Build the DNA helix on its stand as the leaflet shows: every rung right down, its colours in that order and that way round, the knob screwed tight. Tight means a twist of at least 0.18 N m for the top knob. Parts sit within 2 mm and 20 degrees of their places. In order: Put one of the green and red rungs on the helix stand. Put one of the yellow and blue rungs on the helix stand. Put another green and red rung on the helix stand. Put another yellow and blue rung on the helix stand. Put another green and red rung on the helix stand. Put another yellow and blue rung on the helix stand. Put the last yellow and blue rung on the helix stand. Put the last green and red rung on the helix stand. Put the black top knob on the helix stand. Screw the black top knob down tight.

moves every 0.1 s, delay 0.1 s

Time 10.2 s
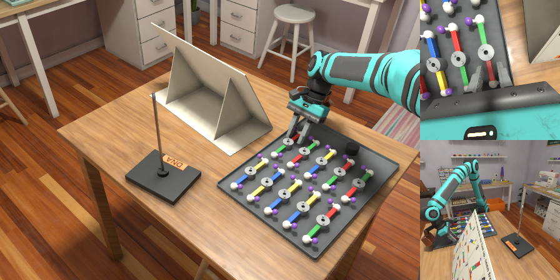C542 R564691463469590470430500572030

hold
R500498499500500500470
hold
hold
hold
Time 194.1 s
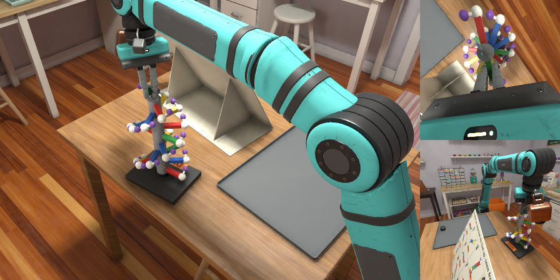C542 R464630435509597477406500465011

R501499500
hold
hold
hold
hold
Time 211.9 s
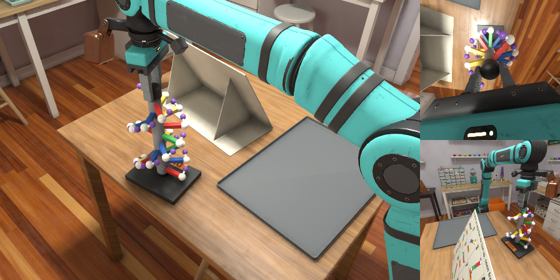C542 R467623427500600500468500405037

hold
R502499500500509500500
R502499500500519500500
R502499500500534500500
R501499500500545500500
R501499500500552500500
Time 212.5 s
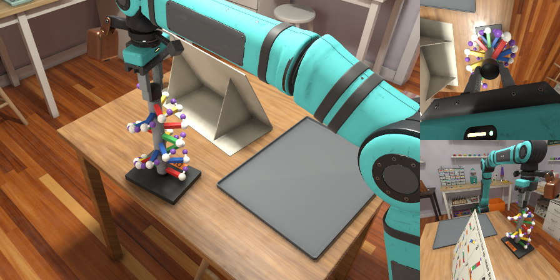C542 R467623427500600500450500413037

R502500500501554500500
R502500500501554500500
R502500500501553500500
R501499500500545500500
R501499500500535500500
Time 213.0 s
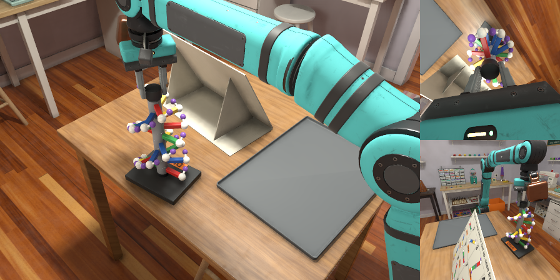C542 R467624427500600500403500474037

R501499500500521500500
hold
hold
hold
hold
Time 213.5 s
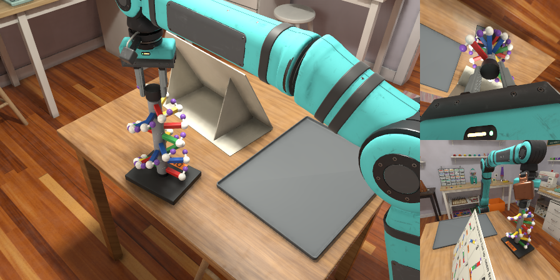C542 R467624427500600499400500507037

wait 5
R501499500501509500500
R501499500501520500500
R501499500500535500500
R501499499500546500500
R501500500500553500500
R501500500501554500500
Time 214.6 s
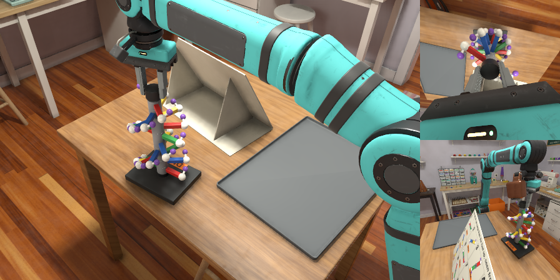C542 R467624427500600499408500540037

R501500500500547500500
R501500500500536500500
R501500500500522500500
hold
hold
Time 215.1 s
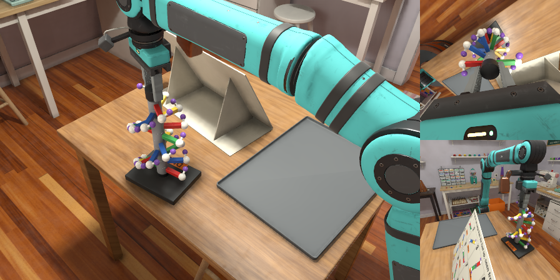C542 R467624427500600500451500587037

hold
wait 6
R501500500500509500500
R501500500500520500500
R501500499500535500500
R501500499500546500500
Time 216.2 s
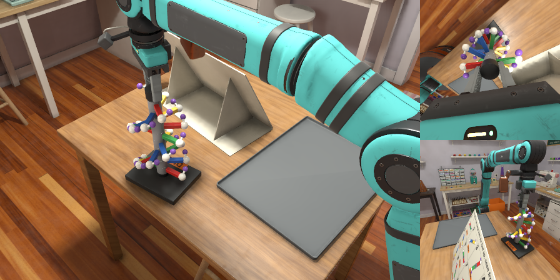C542 R467624427500600500461500592037

R501500499500553500500
R501500499500554500500
R501500499500546500500
R501500500500536500500
R501500500500522500500
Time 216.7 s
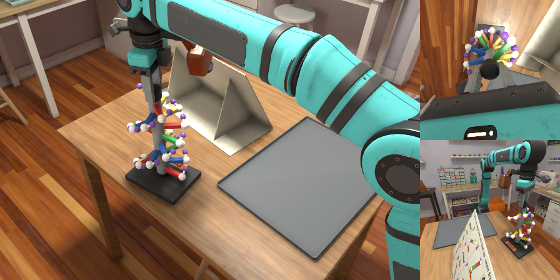C542 R467624427500600500532500595037

hold
hold
hold
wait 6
R501499500
R501499500500500500514
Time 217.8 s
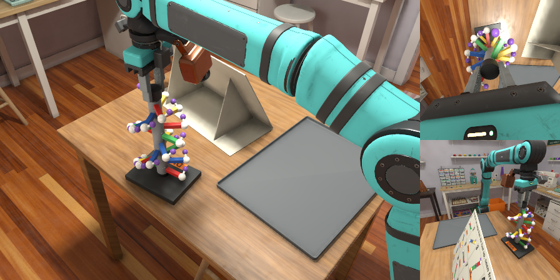C542 R467624427500600500550500587037

R501499500500500500512
hold
hold
R501498499500498500500
R501498499500489500500
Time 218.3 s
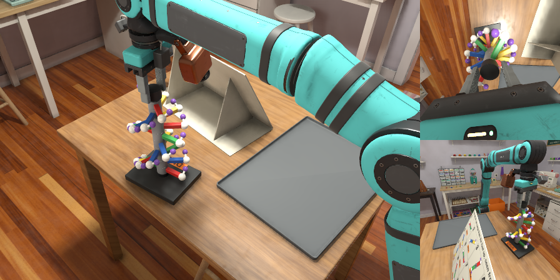C542 R467624427500600500550500587049

R501498500500477500500
R502498500500460501500
R502498500500447501500
R501499499500439500500
R501499499501437500500
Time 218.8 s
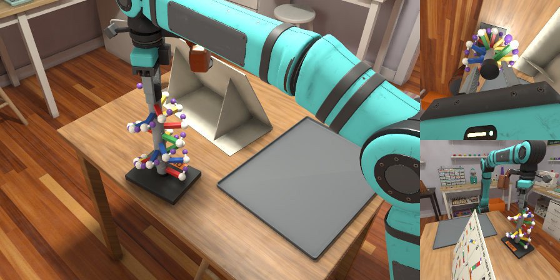C542 R467624427500600499503501600049

R501499499501436500500
R502498500500436501500
R502498500500435500500
R501499500500436500500
R500499499500436500500
